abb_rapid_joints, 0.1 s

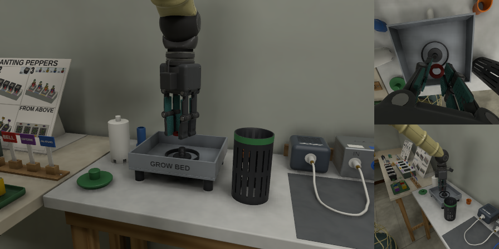R joints 131 -14 16 82 -4 -48 24, 817 63 919, -1 0 -100, 0 -100 0, 30. Torso joints 605. Camera 353 -342 1099, 74 62 -27, 64 -77 0
MoveAbsJ [130.5,-14.1,16.0,82.3,-4.4,-47.5,24.0], vmax, fine, tool0;
g_MoveTo 30.0;
Set_torso [605.2];

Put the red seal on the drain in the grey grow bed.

MoveAbsJ [127.4,-13.3,17.4,78.9,-8.1,-47.8,26.4], vmax, fine, tool0;
g_MoveTo 20.3;
Set_torso [603.7];
